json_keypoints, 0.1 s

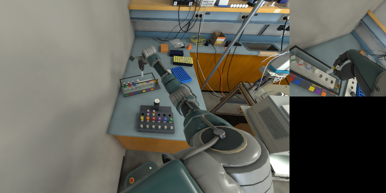R 712 -336 207, 4 -1 -100, 98 -20 4, 6, tips 14 35 124, 24 55 125, 6 58 125, -10 43 56, -22 41 51. Base. Head -29 54. Camera 119 -40 742, 52 -28 -81, -48 -88 0
{"arm": {"points": [707.6, -335.4, 327.2, 699.1, -333.8, 206.8, 724.9, -339.0, 207.8], "thumb": [14.3, 34.9, 124.0], "index": [23.8, 54.7, 125.1], "middle": [5.5, 57.9, 125.5], "ring": [-10.4, 42.7, 55.9], "little": [-21.8, 41.4, 50.7]}, "base": [0.0, 0.0, 0.000], "head": [-0.499, 0.937]}

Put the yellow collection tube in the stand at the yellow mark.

{"arm": {"points": [700.2, -331.7, 316.5, 695.6, -331.1, 196.2, 715.2, -335.1, 197.1], "thumb": [14.8, 50.2, 119.0], "index": [22.3, 48.7, 122.8], "middle": [5.4, 48.9, 121.5], "ring": [-10.6, 42.9, 55.8], "little": [-21.0, 40.6, 51.2]}, "base": [0.0, -0.1, 0.000]}
